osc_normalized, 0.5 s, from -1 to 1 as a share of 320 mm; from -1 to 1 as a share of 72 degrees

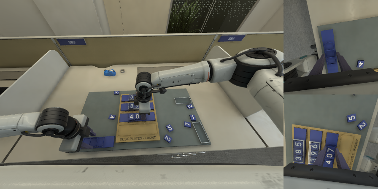R 395 -9 66, 0 0 -100, -100 -5 0, 37. L 254 255 52, 0 0 -100, 100 5 0, 50. Base. Head 0 52. Camera 145 0 572, 61 0 -79, 0 -100 0

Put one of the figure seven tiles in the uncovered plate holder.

[0.003, -0.002, -0.043, 0.001, 0.001, -0.009, 0.48, 0.000, 0.000, 0.000, 0.000, 0.000, 0.000, 0.22, 0.000, 0.000, 0.000, 0.000, 0.000]
